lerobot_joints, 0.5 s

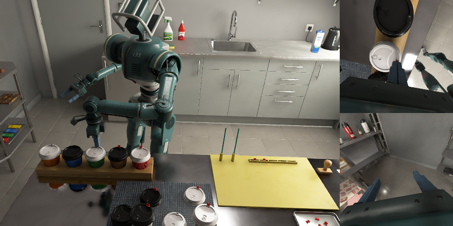R joints -49 34 20 132 10 -20 29, 362 -371 84, 93 0 -37, 0 -100 0, 89. L joints 70 42 -69 91 -104 97 0, 503 226 130, 0 0 -100, -71 -71 0, 1. Torso joints 504. Base. Camera 973 1136 898, -62 -59 -52, -70 71 3
{"right_j1.pos": -48.7, "right_j2.pos": 34.5, "right_j3.pos": 19.6, "right_j4.pos": 131.6, "right_j5.pos": 10.2, "right_j6.pos": -20.0, "right_j7.pos": 29.1, "right_grip.pos": 80, "left_j1.pos": 70.4, "left_j2.pos": 42.4, "left_j3.pos": -69.4, "left_j4.pos": 91.2, "left_j5.pos": -104.4, "left_j6.pos": 97.1, "left_j7.pos": 0.3, "left_grip.pos": 1, "t1.pos": 504.3, "forward.pos": 0.0, "left.pos": 0.0, "turn_left.pos": 0.0}

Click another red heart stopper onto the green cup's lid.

{"right_j1.pos": -48.6, "right_j2.pos": 34.5, "right_j3.pos": 19.6, "right_j4.pos": 131.6, "right_j5.pos": 10.2, "right_j6.pos": -20.0, "right_j7.pos": 29.1, "right_grip.pos": 80, "left_j1.pos": 71.1, "left_j2.pos": 42.5, "left_j3.pos": -69.1, "left_j4.pos": 91.4, "left_j5.pos": -103.8, "left_j6.pos": 98.1, "left_j7.pos": 0.4, "left_grip.pos": 0, "t1.pos": 504.1, "forward.pos": -0.1, "left.pos": 0.1, "turn_left.pos": 0.0}
